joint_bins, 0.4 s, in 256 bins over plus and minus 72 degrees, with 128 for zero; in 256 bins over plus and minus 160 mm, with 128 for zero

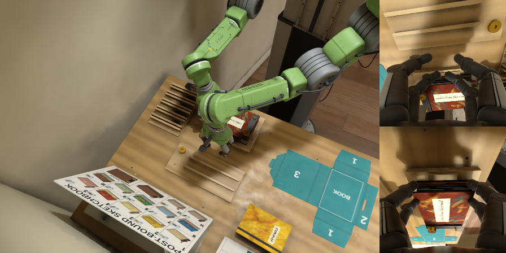R joints -6 -33 50 77 155 118 -45, 364 -105 52, -5 24 -97, -98 -22 0, 84, tips 18 -50 147, 18 50 147, -18 56 146, -18 -54 146. L joints -27 0 39 59 138 122 -101, 473 -4 82, -1 0 -100, 7 -100 0, 37, tips 18 26 146, 18 -26 147, -18 -11 147, -18 12 147. Torso joints 842. Base. Camera 780 252 1014, -28 -36 -89, -66 75 -9

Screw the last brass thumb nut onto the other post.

128 127 130 127 128 127 128 171 128 128 128 128 128 128 128 128 128 128 128 128 121 157 109 106 138 109 119 74 128 128 128 128 128 128 128 128 128 128 128 128 128 128 128 128
